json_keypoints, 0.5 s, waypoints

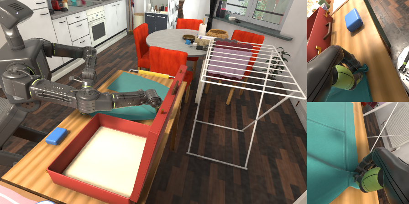R 697 -288 16, 0 1 -100, 89 46 1, 0, tips 14 44 121, 16 57 124, 4 55 124, -13 53 122, -28 55 109. L 269 -122 16, 0 -1 -100, 42 91 -1, 0, tips 15 -44 121, 20 -58 125, 4 -57 124, -13 -54 121, -28 -55 109. Base. Camera 378 -1062 724, 26 76 -59, 95 -31 3
{"right": {"points": [696.8, -290.0, 135.6, 687.8, -292.8, 15.5, 705.5, -283.6, 15.6], "thumb": [14.4, 43.7, 120.8], "index": [16.5, 57.4, 124.2], "middle": [3.5, 55.1, 123.6], "ring": [-12.5, 53.2, 121.8], "little": [-28.0, 55.2, 109.5]}, "left": {"points": [269.3, -121.0, 136.4, 273.1, -112.7, 16.3, 264.6, -130.8, 16.4], "thumb": [14.9, -43.6, 121.1], "index": [20.3, -57.7, 124.8], "middle": [3.9, -57.3, 124.5], "ring": [-12.7, -53.7, 121.5], "little": [-27.7, -54.9, 109.2]}, "base": [0.0, 0.0, 0.000]}

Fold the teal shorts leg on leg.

{"right": {"points": [700.6, -287.0, 148.1, 691.7, -290.1, 28.0, 709.4, -280.9, 28.1], "thumb": [19.9, 72.2, 105.7], "index": [19.5, 36.3, 116.4], "middle": [4.4, 45.2, 120.7], "ring": [-12.5, 51.0, 121.8], "little": [-27.1, 53.1, 109.5]}, "left": {"points": [275.5, -114.2, 153.6, 279.3, -105.6, 33.6, 270.8, -123.8, 33.7], "thumb": [19.6, -72.7, 105.2], "index": [19.8, -36.4, 115.9], "middle": [4.8, -46.5, 120.1], "ring": [-12.7, -51.2, 121.6], "little": [-27.7, -53.7, 109.2]}, "base": [0.1, 0.2, 0.000]}
